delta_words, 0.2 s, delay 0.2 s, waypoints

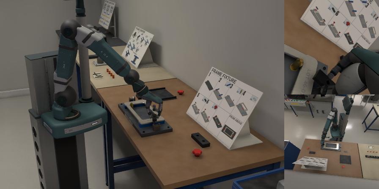R 59 721 1486, -1 100 -7, 100 0 -1, 9, tips 15 30 124, 16 63 126, 6 45 62. Base. Camera 807, 0 38 93, 100 0 0

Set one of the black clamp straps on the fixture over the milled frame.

R down 12 near 1 tipaway 0 close 9t501509498i501491498m500500501 B500500500
